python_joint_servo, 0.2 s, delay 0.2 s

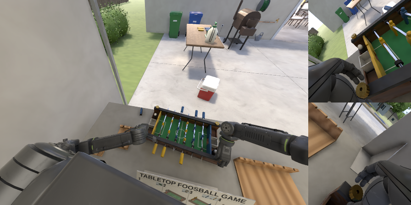R joints 80 37 -126 80 113 -78 -151, 398 -261 101, -1 1 -100, -100 -9 1, 39, tips 13 14 104, 20 65 105, 5 65 105, -8 33 55, -18 33 50. L joints 5 43 -48 122 -4 -79 75, 387 188 102, 0 0 -100, -96 -27 0, 39, tips 13 -14 105, 20 -65 106, 5 -65 106, -8 -34 55, -18 -33 50. Torso joints 859. Base. Camera 127 29 747, 62 24 -75, 36 -93 0
right.servo_j([1.392, 0.643, -2.193, 1.389, 1.965, -1.366, -2.633])
right.gripper.move(0.039)
right.move_thumb(0.013, 0.014, 0.104)
right.move_index(0.020, 0.065, 0.105)
right.move_middle(0.005, 0.065, 0.105)
right.move_ring(-0.008, 0.033, 0.055)
right.move_little(-0.018, 0.033, 0.050)
left.servo_j([0.084, 0.756, -0.837, 2.132, -0.072, -1.373, 1.303])
left.gripper.move(0.039)
left.move_thumb(0.013, -0.014, 0.105)
left.move_index(0.020, -0.065, 0.106)
left.move_middle(0.005, -0.065, 0.106)
left.move_ring(-0.008, -0.034, 0.055)
left.move_little(-0.018, -0.033, 0.050)
torso.move(0.859)
base.move(0.000, 0.000, 0.000)

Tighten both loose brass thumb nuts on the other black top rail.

right.servo_j([1.399, 0.624, -2.207, 1.405, 1.925, -1.377, -2.662])
right.gripper.move(0.038)
right.move_thumb(0.013, 0.013, 0.104)
right.move_little(-0.018, 0.033, 0.049)
left.servo_j([-0.196, 0.384, -0.430, 2.120, -0.263, -1.374, 0.948])
left.move_thumb(0.013, -0.013, 0.105)
left.move_little(-0.017, -0.033, 0.050)
